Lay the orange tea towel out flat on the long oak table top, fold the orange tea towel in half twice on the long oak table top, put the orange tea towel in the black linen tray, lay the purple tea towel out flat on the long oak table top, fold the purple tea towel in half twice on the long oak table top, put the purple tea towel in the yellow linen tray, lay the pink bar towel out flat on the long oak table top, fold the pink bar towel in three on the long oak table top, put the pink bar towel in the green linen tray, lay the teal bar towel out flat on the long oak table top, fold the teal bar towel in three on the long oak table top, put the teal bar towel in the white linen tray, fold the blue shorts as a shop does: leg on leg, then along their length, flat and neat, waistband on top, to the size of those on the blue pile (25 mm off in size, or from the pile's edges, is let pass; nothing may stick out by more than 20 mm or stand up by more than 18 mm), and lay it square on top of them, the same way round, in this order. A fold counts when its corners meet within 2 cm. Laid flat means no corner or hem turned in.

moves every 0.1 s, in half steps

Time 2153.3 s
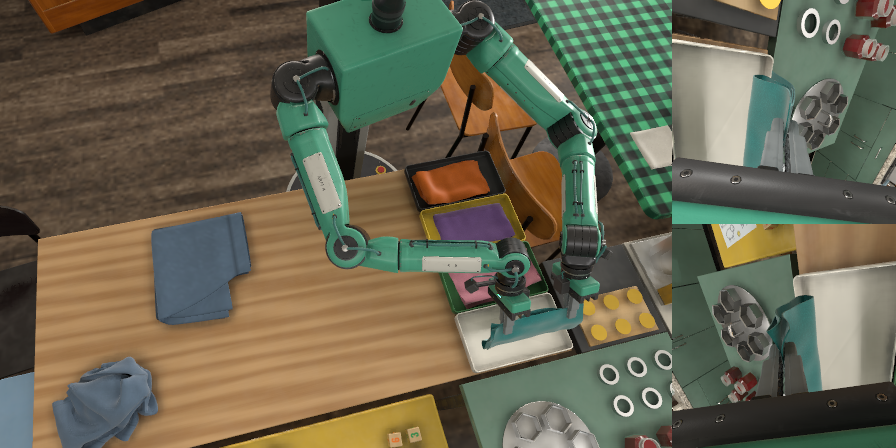C566 R616784299514579440482561577003e517755346 L657783309514579440519438424003e672756431

hold
R500510496 L498510496
R501520492 L499522490
R501528490 L501528488
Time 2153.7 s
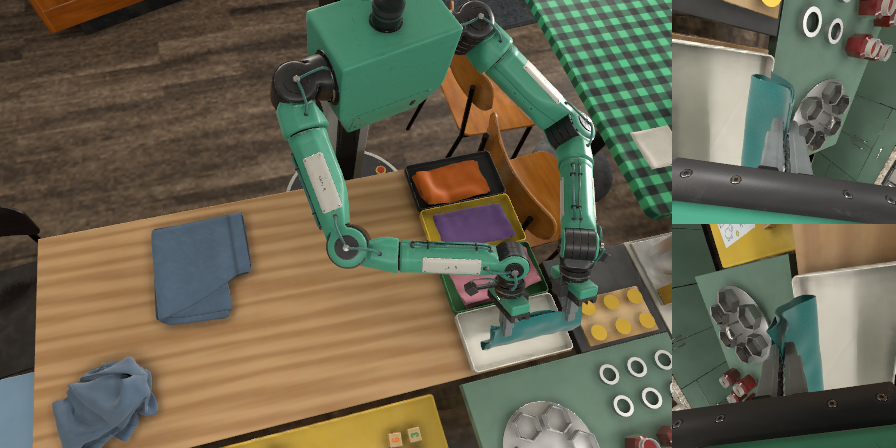C566 R616787298514579440482561577003e517756346 L658787307514579440519438424003e671757430

R501528490 L503528488
R501528490 L503528488
R501526488e506502503 L503528488
R501526488 L503526488
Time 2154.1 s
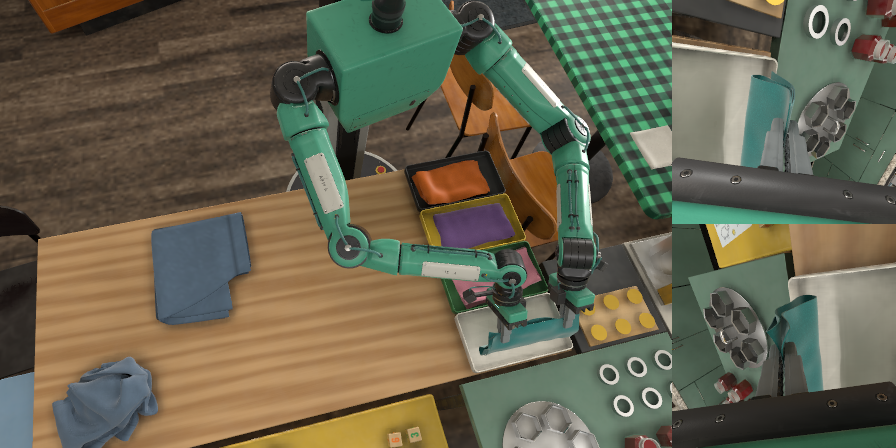C566 R617794295514579440482561577003e518758347 L659793304514579440519438424003e669759429

R501526490 L501526490
R500526496 L501524494
R498524500 L498524500e491504493
R496522502 L496524502e492504495
